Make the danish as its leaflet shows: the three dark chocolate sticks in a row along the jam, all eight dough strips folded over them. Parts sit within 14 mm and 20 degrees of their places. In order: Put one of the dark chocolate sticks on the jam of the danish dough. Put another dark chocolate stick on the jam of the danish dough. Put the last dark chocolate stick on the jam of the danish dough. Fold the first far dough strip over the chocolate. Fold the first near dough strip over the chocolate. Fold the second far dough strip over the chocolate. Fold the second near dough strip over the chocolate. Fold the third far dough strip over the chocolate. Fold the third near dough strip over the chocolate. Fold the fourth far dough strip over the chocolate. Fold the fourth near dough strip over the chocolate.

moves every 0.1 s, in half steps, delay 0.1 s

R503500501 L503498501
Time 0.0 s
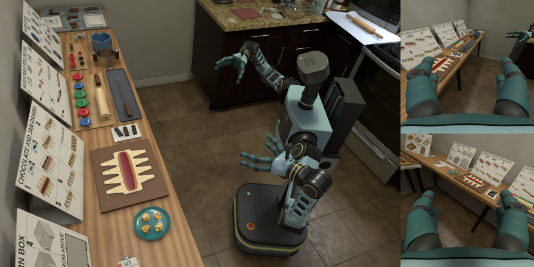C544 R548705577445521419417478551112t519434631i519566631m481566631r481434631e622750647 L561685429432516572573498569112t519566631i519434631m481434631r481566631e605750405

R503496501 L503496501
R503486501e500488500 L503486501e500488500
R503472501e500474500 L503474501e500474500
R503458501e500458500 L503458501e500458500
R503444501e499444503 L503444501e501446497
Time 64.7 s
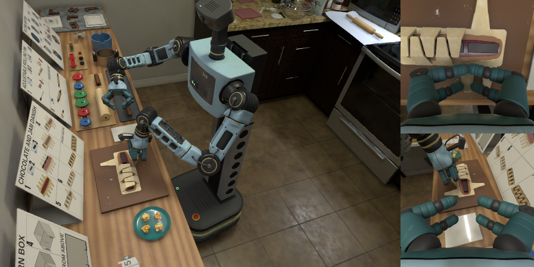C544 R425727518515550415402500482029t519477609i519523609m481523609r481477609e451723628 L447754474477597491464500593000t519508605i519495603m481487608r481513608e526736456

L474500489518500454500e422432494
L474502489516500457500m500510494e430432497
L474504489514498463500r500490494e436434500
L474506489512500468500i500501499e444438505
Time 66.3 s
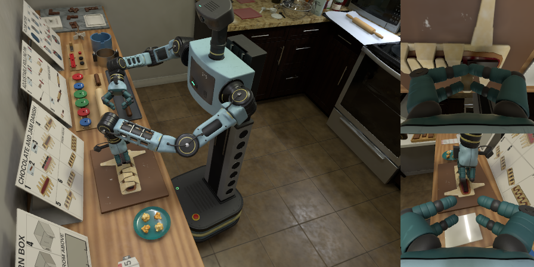C544 R425727518516550415402500482029t519477609i519523609m481523609r481477609e451723629 L437756471517598507465500593000t519508605i519495603m481486608r481513608e503713457

L474488489486500533500t500511504i500485505m500493501r500508501
L463480486479500550500t500511503i500486504m500491502r500509502
L456476485476500561500
L450480488475500568500
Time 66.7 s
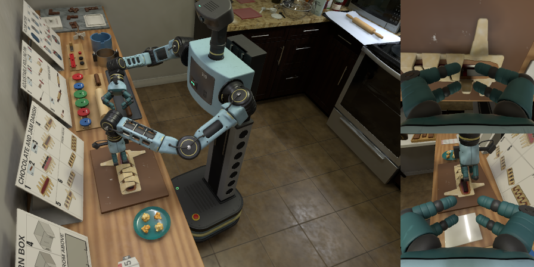C544 R424727518516550415402500482029t519477609i519523609m481523609r481477609e451723629 L432754469499600499464501593022t519520609i519481608m481481608r481519608e505714455

L448484492475500571500
L448490496475502571500
L450494500473502572500e546532480
L451498502473502572500
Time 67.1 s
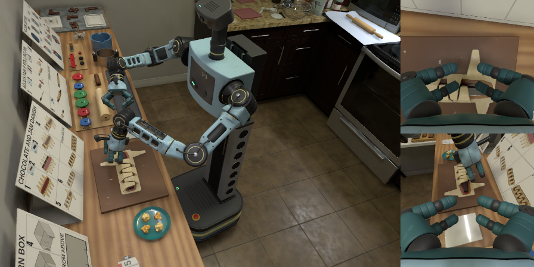C544 R424727518516550415402500482029t519477609i519523609m481523609r481477609e451723629 L422752468463592485464500593027t519522609i519479609m481478609r481521609e512719450

L454502502475500571500
L458520502477500562500
L462538502481502553500
L474552503486502537500
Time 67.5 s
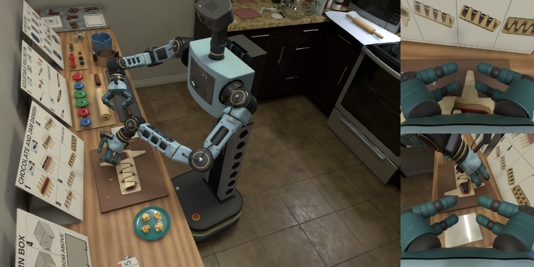C544 R424727518516550415402500482029t519477609i519523609m481523609r481477609e451723629 L414752467436573475464500593027t519522609i519479609m481478609r481521609e518724449

L485554501492502523500
L496540500
L500524500e504504503
hold
